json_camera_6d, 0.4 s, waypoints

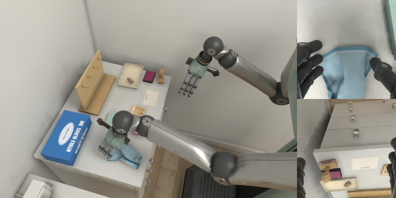R 189 -88 1045, -28 51 82, -26 78 -57, 126, tips 0 -75 145, 23 74 147, 0 74 147, -23 74 147. L -149 191 934, -28 49 83, 55 -62 55, 73, tips 0 46 145, 23 -45 147, 0 -44 147, -23 -45 147. Camera 1714, 4 -59 -81
{"right": {"position": [0.189, -0.088, 1.045], "rotation": [0.925, 0.371, 0.086, -0.259, 0.779, -0.571], "gripper": 0.126, "thumb": [0.000, -0.075, 0.145], "index": [0.023, 0.074, 0.147], "middle": [0.000, 0.074, 0.147], "ring": [-0.023, 0.074, 0.147]}, "left": {"position": [-0.149, 0.191, 0.934], "rotation": [-0.786, -0.611, 0.098, 0.554, -0.624, 0.551], "gripper": 0.073, "thumb": [0.000, 0.046, 0.145], "index": [0.023, -0.045, 0.147], "middle": [0.000, -0.044, 0.147], "ring": [-0.023, -0.045, 0.147]}}

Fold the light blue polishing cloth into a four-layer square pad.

{"right": {"position": [0.189, -0.088, 1.044], "rotation": [0.925, 0.371, 0.087, -0.259, 0.779, -0.570], "gripper": 0.126, "thumb": [0.000, -0.075, 0.145], "index": [0.023, 0.074, 0.147], "middle": [0.000, 0.074, 0.147], "ring": [-0.023, 0.074, 0.147]}, "left": {"position": [-0.150, 0.202, 0.951], "rotation": [-0.786, -0.612, 0.092, 0.554, -0.630, 0.544], "gripper": 0.075, "thumb": [0.000, 0.048, 0.145], "index": [0.023, -0.047, 0.147], "middle": [0.000, -0.046, 0.147], "ring": [-0.023, -0.047, 0.147]}}
